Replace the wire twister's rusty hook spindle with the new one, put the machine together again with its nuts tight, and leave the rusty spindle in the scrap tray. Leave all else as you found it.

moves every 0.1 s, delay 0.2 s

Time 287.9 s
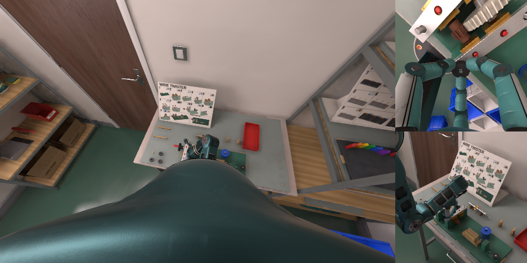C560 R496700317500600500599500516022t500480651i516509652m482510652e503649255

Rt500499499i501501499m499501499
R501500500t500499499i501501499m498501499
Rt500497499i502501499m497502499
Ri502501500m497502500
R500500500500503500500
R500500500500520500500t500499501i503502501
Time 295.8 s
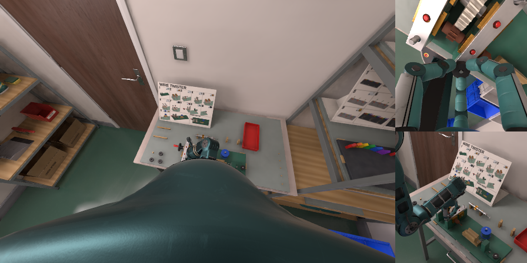C560 R496700317500600500600500501021t500482650i515509650m482510651e502649251

hold
hold
Rt500523486i471484478m533481475
Rt500508496i489494494m513493494
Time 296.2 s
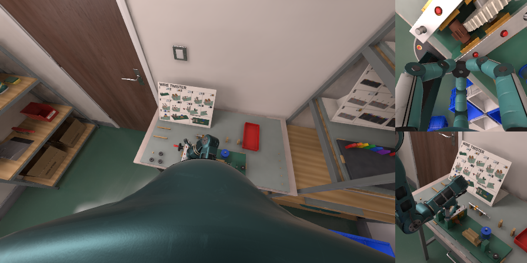C560 R496700317500600500599500516021t500482650i515509650m482510651e503649255

Rt500499500i500500501m500500501
Rt500499500i501500500m499500500
Rt500499500i501501500m499501500
Rt500499499i501501499m499501499
Rt500499499i502501499m498501499
hold
R500499500500503500500
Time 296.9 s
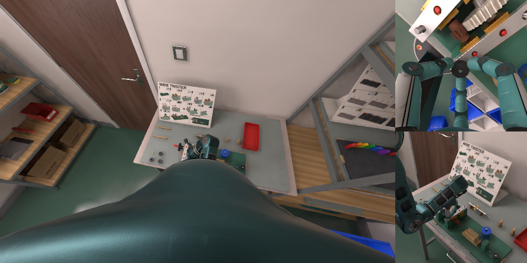C560 R496700317500600500599500515027t500478651i518510651m480512652e502649255

R500499499500520500500
R501500499500538500500
R500501499500547500500
R500500499500548500500
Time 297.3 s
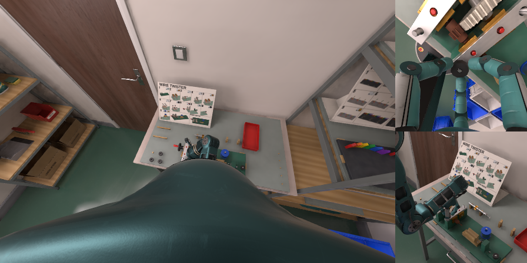C560 R496699317500600500600500503030t500477650i519511650m478512651e502649253

R500500500500548499500
R500500500501548499500
R500500500501548500500
R500500500501546500500t500499501i502501501m499501500
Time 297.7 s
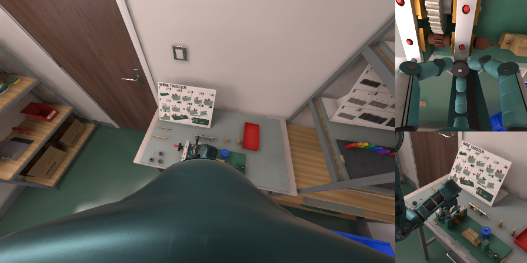C560 R497700317500600499578499437030t500477650i519511650m478513651e500649242

R500500500501533500500t500497502i503502502m499501501
R499500500501518500500
R499500500500508499500i502501501
R500500500t500499500i502501500
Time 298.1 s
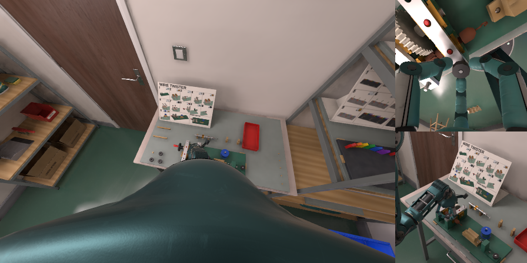C560 R497700317500600500526500403032t500476651i520512651m478513652e501648234

R500500500500500500500t500499500
Rt500502500i498499500m502499500
Rt500504500m504498500
Ri497498500
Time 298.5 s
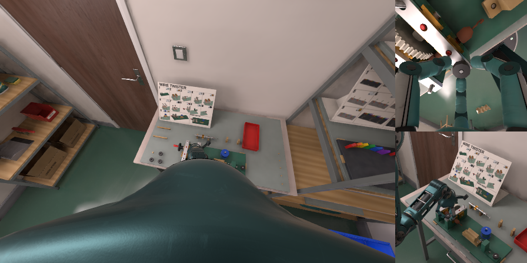C560 R497700317500600500519500402036t500474652i523513652m477513652e502648234

Rt500504500i497498500m504498500
Rt500504500i497498500m504498500
Ri497498501m499500500
Rt500505498i494496497m508495496
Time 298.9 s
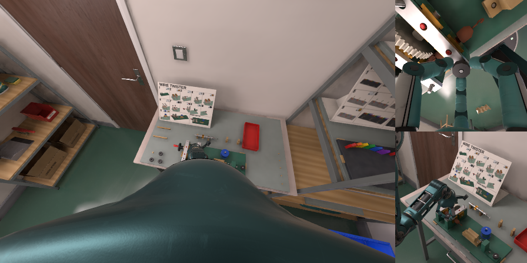C560 R497700317500600500519500402029t500478652i520511652m480512653e502648234

Rt500513493i483490490m519489489
R501500500500497500500t500519489i477487484m527484483
R501500500500483500500t500519490
R500499499500468500500t500519490i477487485m527484482
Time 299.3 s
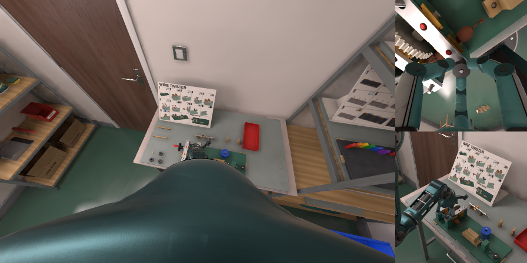C560 R497700317500600500519500402023t500481651i516509651m481511652e502648234

R501499499500460500500t500523487i472484480m533481476
R501499499500458500500t500527484i469482476m536479472
R501499499500458500500t500529481i466481472m539477468
R501499499500458500500
